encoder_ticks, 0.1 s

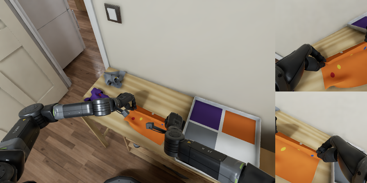R joints 98 35 -121 113 27 -54 115, 507 -77 908, 17 24 -96, 99 -2 17, 0, tips 16 42 125, 25 51 126, 7 46 125, -10 43 56, -22 41 51. L joints 52 43 -63 114 27 -66 70, 511 118 909, 16 -24 -96, -99 1 -17, 0, tips 15 -39 125, 25 -48 125, 7 -49 126, -10 -43 56, -22 -42 51. Torso joints 312. Base. Camera 182 -123 1613, 50 31 -81, 47 -88 -5
3166,2442,670,3336,2355,1434,3357,0,16,42,125,25,51,126,7,46,125,-10,43,56,-22,41,51,2637,2541,1334,3341,2357,1303,2842,0,15,-39,125,25,-48,125,7,-49,126,-10,-43,56,-22,-42,51,312,0,0,2048

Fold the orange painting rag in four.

3142,2451,674,3360,2278,1402,3386,0,16,55,119,22,44,124,6,40,122,-10,43,56,-21,41,52,2608,2553,1334,3370,2291,1318,2867,0,16,-54,120,22,-42,123,6,-42,123,-10,-43,56,-21,-42,51,312,0,0,2048
